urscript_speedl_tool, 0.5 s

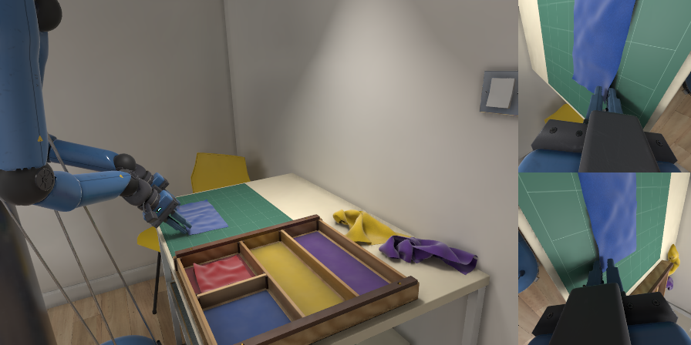R -257 468 965, 59 77 26, 70 -64 31, 12. L -332 470 1157, 58 77 25, -71 64 -31, 12. Base. Camera 1286, -2 31 95, 100 7 0

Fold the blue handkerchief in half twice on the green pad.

speedl(in_tool([0.008, 0.016, -0.071, 0.18, -0.03, 0.27]), a=5) # right
rq_move(222) # right
speedl(in_tool([-0.001, 0.010, -0.017, 0.00, 0.00, 0.00]), a=5) # left
rq_move(222) # left
set_base([0.000, 0.000, 0.000])
